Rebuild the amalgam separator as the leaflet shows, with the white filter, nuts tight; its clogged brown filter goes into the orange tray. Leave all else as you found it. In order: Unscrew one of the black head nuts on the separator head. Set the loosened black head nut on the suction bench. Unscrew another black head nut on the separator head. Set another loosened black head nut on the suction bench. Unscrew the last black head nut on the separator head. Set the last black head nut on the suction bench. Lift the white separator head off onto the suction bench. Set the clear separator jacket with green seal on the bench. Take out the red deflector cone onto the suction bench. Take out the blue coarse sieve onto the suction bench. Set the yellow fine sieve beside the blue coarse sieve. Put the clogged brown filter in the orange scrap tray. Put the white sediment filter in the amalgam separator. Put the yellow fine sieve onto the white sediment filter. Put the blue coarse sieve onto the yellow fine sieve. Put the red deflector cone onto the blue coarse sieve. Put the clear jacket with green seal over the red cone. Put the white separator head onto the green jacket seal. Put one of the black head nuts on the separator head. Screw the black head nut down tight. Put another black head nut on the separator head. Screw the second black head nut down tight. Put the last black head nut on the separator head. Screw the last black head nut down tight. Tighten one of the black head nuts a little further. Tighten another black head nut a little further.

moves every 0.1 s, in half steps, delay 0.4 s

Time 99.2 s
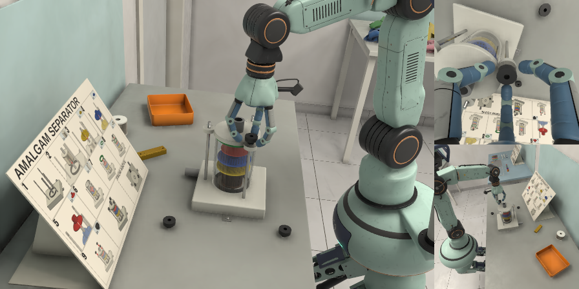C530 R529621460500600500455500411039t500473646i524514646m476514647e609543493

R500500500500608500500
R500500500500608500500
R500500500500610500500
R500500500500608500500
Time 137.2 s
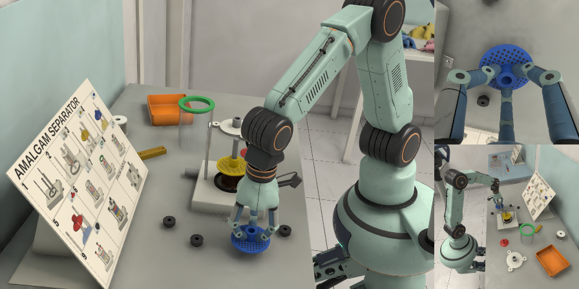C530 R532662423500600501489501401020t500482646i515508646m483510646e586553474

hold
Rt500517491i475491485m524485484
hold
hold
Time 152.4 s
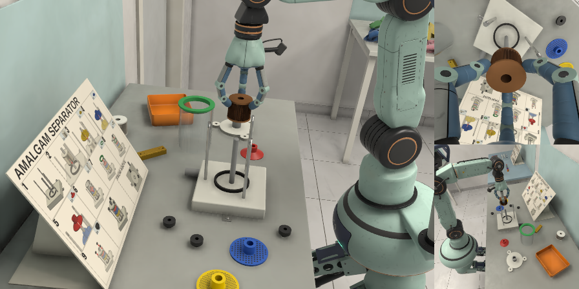C530 R523606476500600500489500401049t500467646i528516646m473517646e608544493

Ri470479482m530479483 B541472480
B536476482
B526483487
B513491493
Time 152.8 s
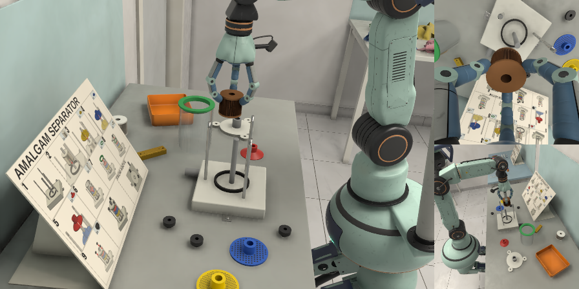C530 R515605483500600500487500401049t500467646i528516646m473517646e600543498

hold
hold
hold
hold
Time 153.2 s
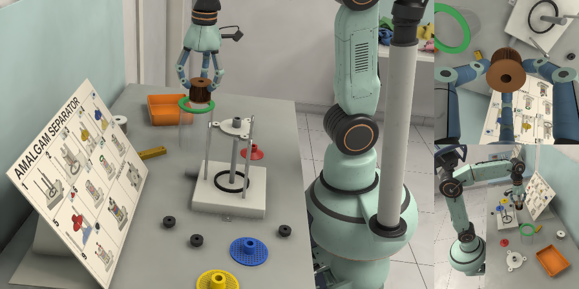C530 R498606499500600500481500402049t500467646i528516646m472517646e584544509

hold
hold
R493494527m529478483
R485492558500498500500
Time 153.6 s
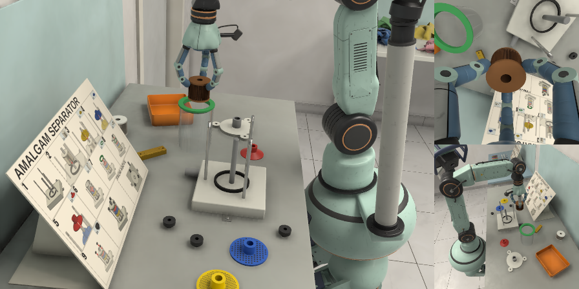C530 R498606499500600500481500402049t500467646i528516646m472517646e584544509

R477510580
R473526592500498500500
R471534598502498501500
R471534598502496501500
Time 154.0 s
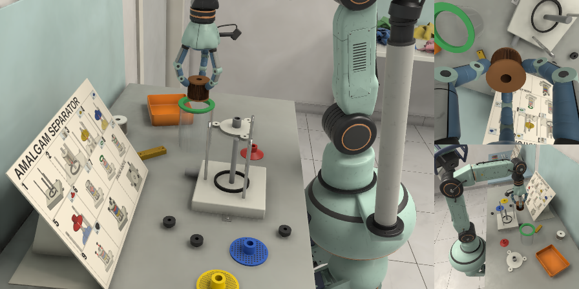C530 R497605502500600500481500402049t500467646i528516646m472517646e583544509

R473536599
R473538599503498500500
R474538597503498500500
R472540596502496501500
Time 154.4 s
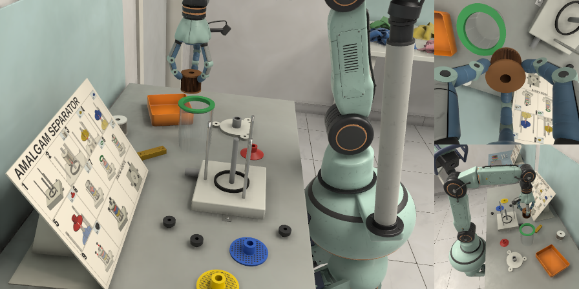C530 R491610521500600499483499401049t500466646i527516646m472516646e577545510

R473546594
R474550590
R474556587502498501500i471479483
R474560587
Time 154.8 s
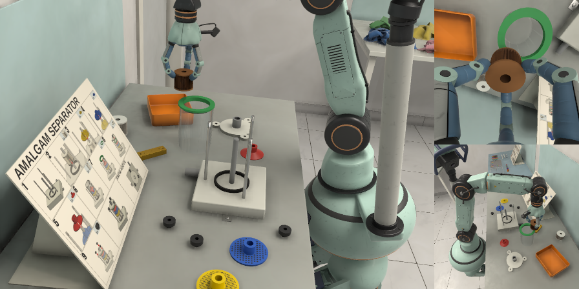C530 R485618543501600499485499401049t500466646i527516646m472515646e567549515

R475562586503498500500
R477560582503496500500
R479560569
R483554550
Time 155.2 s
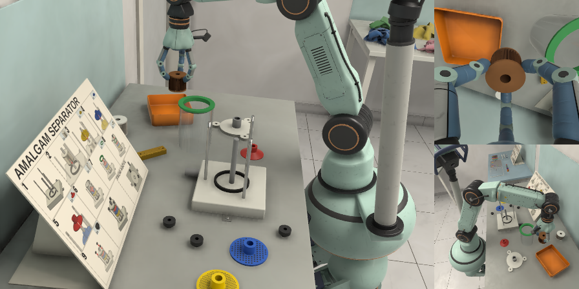C530 R479628563500600499487499401049t500466646i527516646m471515646e556555524

R491534526
hold
hold
hold
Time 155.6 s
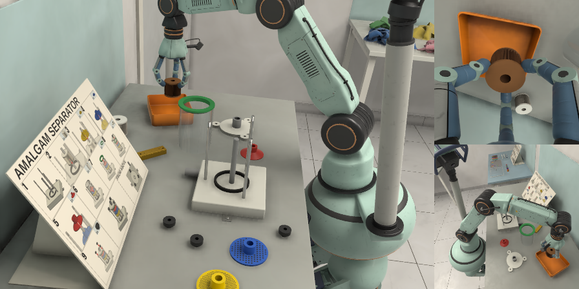C530 R474642581501600499489500401049t500466646i527515646m471515646e546565535

hold
hold
R500530500
R500558500500500503500
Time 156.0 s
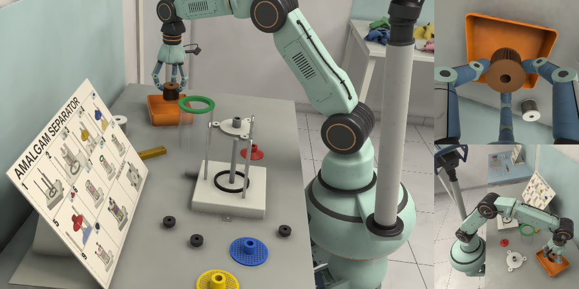C530 R473646584501600500489500401049t500466646i527515646m471515646e544567537

R500560500
R501546498i472479484m531480483
R500532500
R500522500
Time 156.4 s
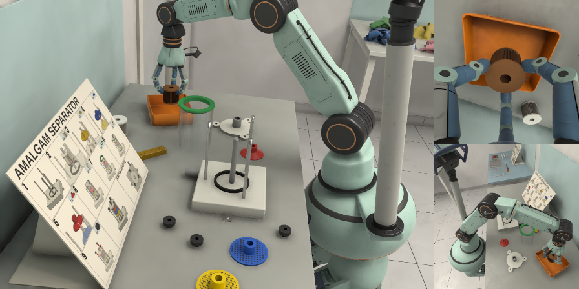C530 R473651584500600500489500401049t500466646i527515646m471515646e544567537

R500512500
hold
hold
Rt500521492i478484489m524484488
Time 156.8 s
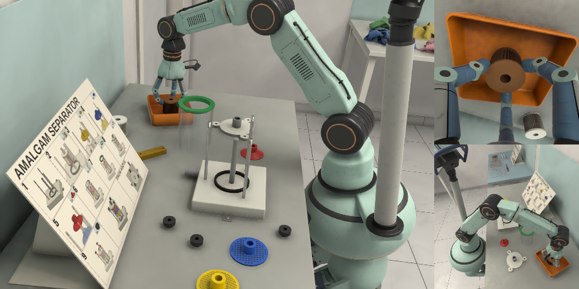C530 R473660584499600500489500401049t500466646i528515646m472516646e542569538

Rt500507498i492494497m508494497
Rt500499500i501500500m499500500
R499494502498498499500t500497500i503502500m497502500
R498466499498494499500t500496500i504502500m496502500
R491440491500488500500t500498500i503502500m498502500
R465444467500478500500t500493500i508505500m493505500
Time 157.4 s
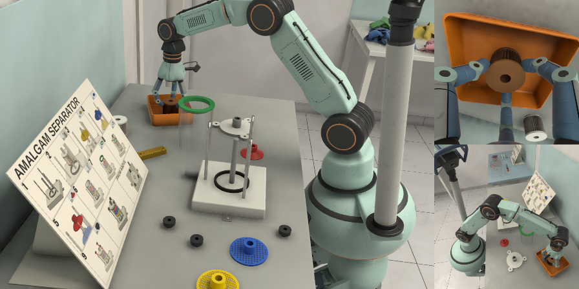C530 R473661584499600500489500401050t500465646i528515646m472516646e542569538

R440466444500470500500t500495500i506504500m494504500
R426482431500468500500t500494500i507505500m493504500
R426488429500468500500t500496500m495503500
R426494429500470500500
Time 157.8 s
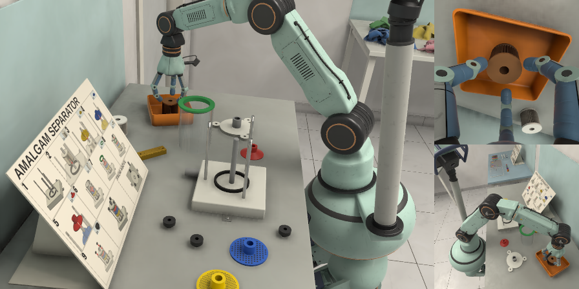C530 R472654583500600500494500400058t500461646i532517646m468518646e543568537

R426498429500474500500
R426504429499484502500
R426508431499492502500
R436510441
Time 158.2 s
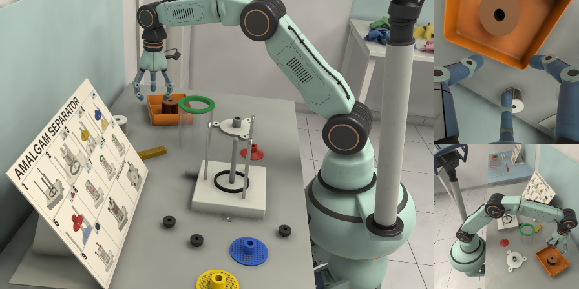C530 R458648569500600500517500402073t500455646i539522646m461522646e536573533

R448510452
R470506473
hold
R500500500
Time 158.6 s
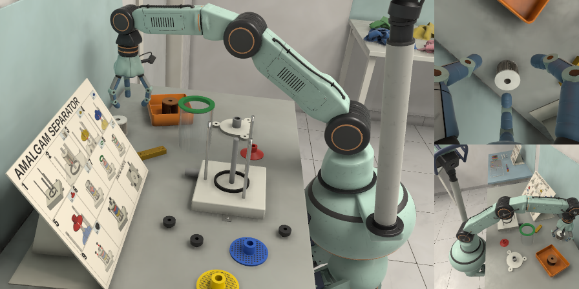C530 R441648553500600500531500405076t500454646i540523646m460523646e525585529

hold
R501506498
R505530496
R508554493
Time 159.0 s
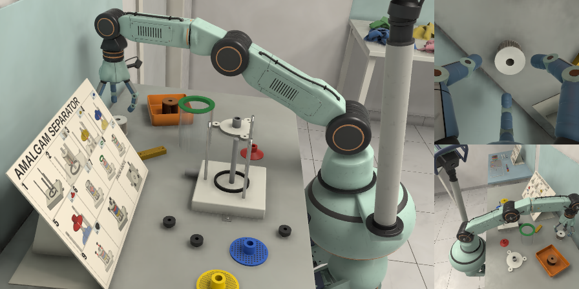C530 R434650547500600500531500405076t500454646i540523646m460523646e519595527

R505554496t500508499i491495499m509495499
R501542498t500503500i498499500m503498500
R500522500t500511499i487493498m513492498
Rt500499501i502501501m498501501
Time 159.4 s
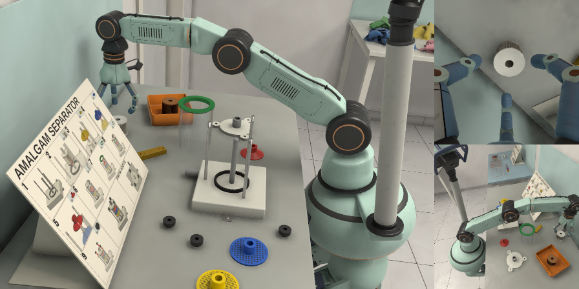C530 R435653546500600500531500405076t500454646i540523646m460523646e520593526

hold
Rt500504500i498499501m503499501
R500500500t500505500i496498500m504498500
Ri496498500
